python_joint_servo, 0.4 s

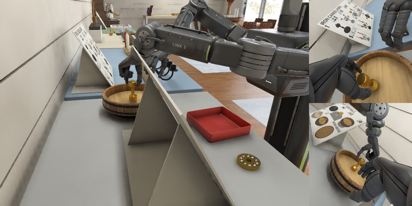R joints -48 138 45 116 58 -19 64, 549 -89 107, 27 21 -94, 74 58 34, 44, tips 13 11 105, 18 67 106, 4 67 105, -11 68 102, -23 70 92. L joints 98 13 -87 55 102 -61 -13, 657 -6 108, 0 0 -100, -59 81 0, 28, tips 12 -11 104, 12 -68 106, 6 -36 62, -8 -33 56, -18 -33 50. Torso joints 541. Base. Camera 758 753 366, -22 -89 -41, -97 23 1
right.servo_j([-0.829, 2.401, 0.782, 2.023, 1.011, -0.327, 1.112])
right.gripper.move(0.044)
right.move_thumb(0.013, 0.011, 0.105)
right.move_index(0.018, 0.067, 0.106)
right.move_middle(0.004, 0.067, 0.105)
right.move_ring(-0.011, 0.068, 0.102)
right.move_little(-0.023, 0.070, 0.092)
left.servo_j([1.705, 0.232, -1.523, 0.959, 1.774, -1.072, -0.235])
left.gripper.move(0.028)
left.move_thumb(0.012, -0.011, 0.104)
left.move_index(0.012, -0.068, 0.106)
left.move_middle(0.006, -0.036, 0.062)
left.move_ring(-0.008, -0.033, 0.056)
left.move_little(-0.018, -0.033, 0.050)
torso.move(0.541)
base.move(0.000, 0.000, 0.000)

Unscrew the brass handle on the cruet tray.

right.move_thumb(0.012, 0.011, 0.105)
right.move_index(0.018, 0.068, 0.105)
right.move_middle(0.004, 0.068, 0.105)
right.move_ring(-0.010, 0.067, 0.102)
left.servo_j([1.701, 0.220, -1.514, 0.935, 1.786, -1.087, -0.274])
left.gripper.move(0.024)
left.move_thumb(0.012, -0.015, 0.104)
left.move_index(0.012, -0.064, 0.106)
left.move_middle(0.006, -0.036, 0.061)
